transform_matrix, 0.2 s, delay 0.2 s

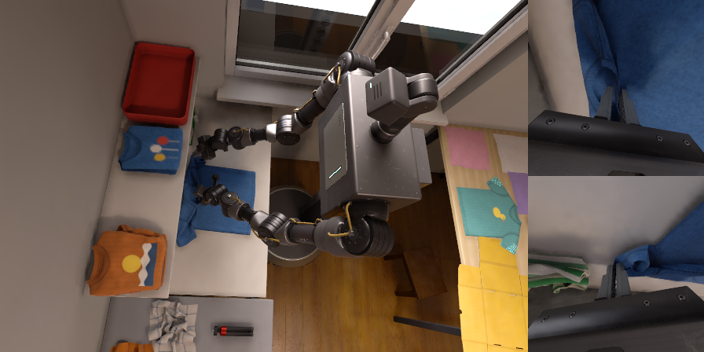R 602 -207 27, 59 6 -81, -33 93 -17, 4. L 565 4 24, 45 -19 -87, -81 33 -49, 14. Base. Camera 443 387 1434, -12 -34 -93, -99 -4 14
right matrix: -0.739 -0.330 0.587 0.602 -0.366 0.928 0.061 -0.207 -0.565 -0.170 -0.807 0.027; gripper: 0.004
left matrix: -0.379 -0.809 0.450 0.565 -0.925 0.331 -0.185 0.004 0.001 -0.487 -0.874 0.024; gripper: 0.014
base: 0.000 0.000 0.000

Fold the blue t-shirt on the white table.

right matrix: -0.739 -0.330 0.587 0.602 -0.366 0.929 0.061 -0.207 -0.565 -0.170 -0.807 0.027; gripper: 0.006
left matrix: -0.379 -0.808 0.451 0.568 -0.925 0.331 -0.185 0.003 0.000 -0.487 -0.873 0.021; gripper: 0.000
